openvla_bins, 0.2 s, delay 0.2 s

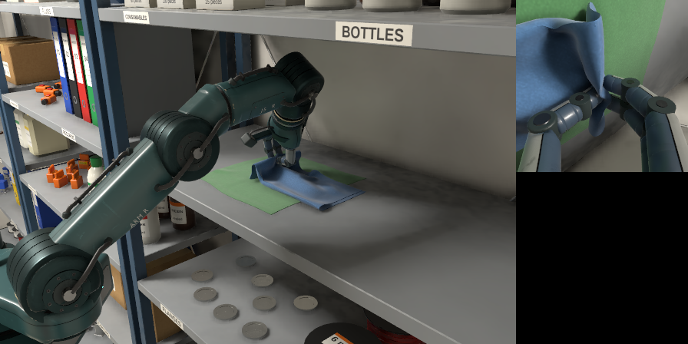R 40 -29 1004, -11 54 84, -51 -75 41, 0, tips 0 -5 120, 10 7 122, -10 6 122. Camera 1666, -4 -93 -36

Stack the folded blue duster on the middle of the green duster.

119 128 140 129 125 127 0 128 128 128 128 128 128 128 128 128
